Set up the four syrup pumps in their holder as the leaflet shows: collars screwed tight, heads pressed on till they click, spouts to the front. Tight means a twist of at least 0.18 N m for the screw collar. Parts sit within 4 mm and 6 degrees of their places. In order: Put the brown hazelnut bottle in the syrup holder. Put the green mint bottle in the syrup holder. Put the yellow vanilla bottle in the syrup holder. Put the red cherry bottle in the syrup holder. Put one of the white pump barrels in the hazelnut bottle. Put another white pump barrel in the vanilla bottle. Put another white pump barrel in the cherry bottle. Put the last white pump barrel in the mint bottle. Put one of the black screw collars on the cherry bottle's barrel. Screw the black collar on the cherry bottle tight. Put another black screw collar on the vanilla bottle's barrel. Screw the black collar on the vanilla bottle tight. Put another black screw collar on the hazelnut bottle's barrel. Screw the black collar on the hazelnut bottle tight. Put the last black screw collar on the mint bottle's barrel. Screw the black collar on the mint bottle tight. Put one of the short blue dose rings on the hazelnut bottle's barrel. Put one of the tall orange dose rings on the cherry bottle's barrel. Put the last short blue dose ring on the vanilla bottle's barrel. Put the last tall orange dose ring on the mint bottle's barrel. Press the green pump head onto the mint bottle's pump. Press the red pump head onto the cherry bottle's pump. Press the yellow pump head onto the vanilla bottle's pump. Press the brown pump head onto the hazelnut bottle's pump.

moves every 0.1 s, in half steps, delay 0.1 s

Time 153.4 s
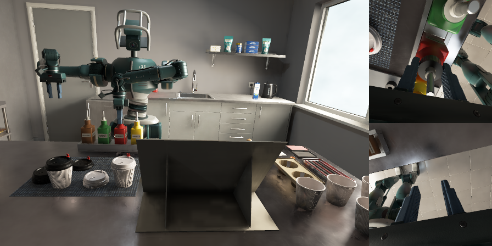C516 R323551538496600503400496493036e285520594 L422577522499600500491500600036e492508528

L502500498500606500500
L500500498498606500500
L500500498498606500500
L500500500498604500500e500500500
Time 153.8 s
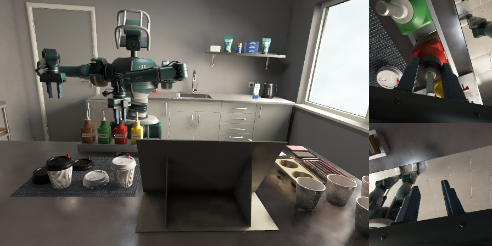C516 R323551538496600503400496493036e285520594 L423577519499600501562500578036e492510528

L500500500498604500500
L498500500498606500500
L498500500500600500500
L498500498500568500500
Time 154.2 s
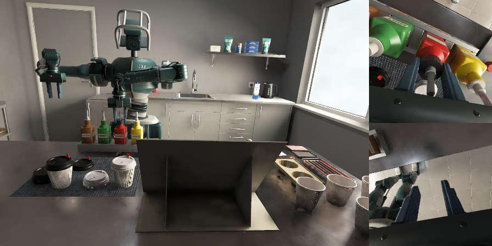C516 R324551538496600503400496493036e285520594 L421577516499600501599500516035e492511527

L500500500
hold
hold
L500500500500502500514
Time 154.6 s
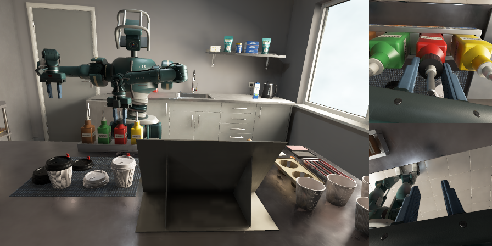C516 R323551538496600503400496493036e285520594 L419577516500600501599500487036e493511527

L500500500500502500511
hold
hold
L500494500
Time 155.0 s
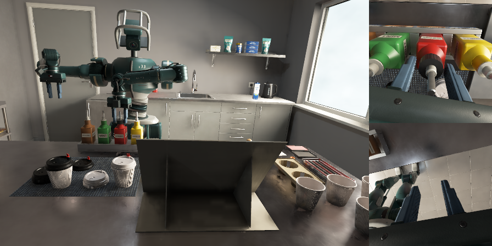C516 R323551538496600503400496493036e285520594 L419577516500600501599500486047e492511527

L500482500
L500462500e503474504
L500440502e505464505
L502428498500494502511e505462507
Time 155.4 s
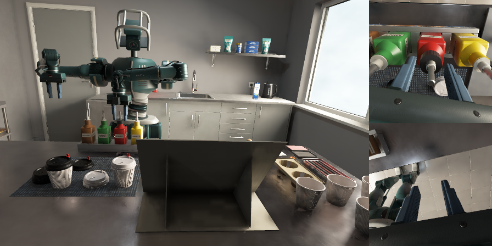C516 R324551538496600503400496493036e285520594 L419572516500600501599500486047e493509528

L507430493502484502500e509464509
L514446486502470502500
L521466479503456504500
L526486472503444506500
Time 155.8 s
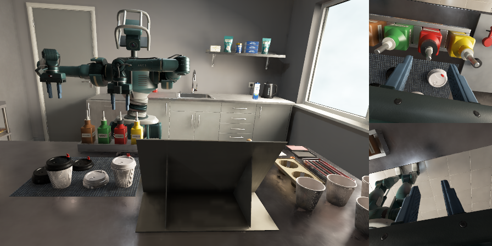C516 R323551538496600503400496493036e285520594 L422559514498600501600502501058e495502529

L532498469503438506500
L534504467503434506500
L536506468503434504500e534496513
L538506470505434503500
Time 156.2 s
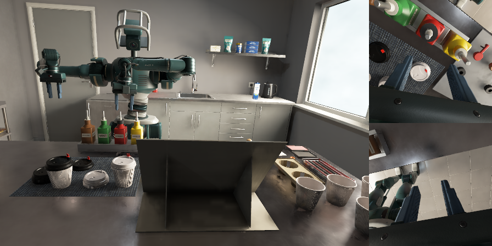C516 R324551538496600503400496493036e285520594 L430559508493600501589506545058e502502531

L538506472505434503500
L541508474505434503500
L543508474507434503500
L545508473507432503500e531498516
